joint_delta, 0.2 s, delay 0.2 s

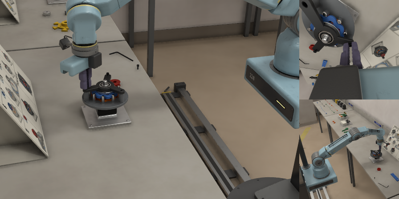R joints 8 60 25 59 -45 77 -136, 729 34 117, 0 0 -100, 77 64 0, 7. Torso joints 529. Base. Camera 921 1213 743, -26 -83 -49, -96 29 2

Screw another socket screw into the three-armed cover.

R476490444504559486793498 B500500500
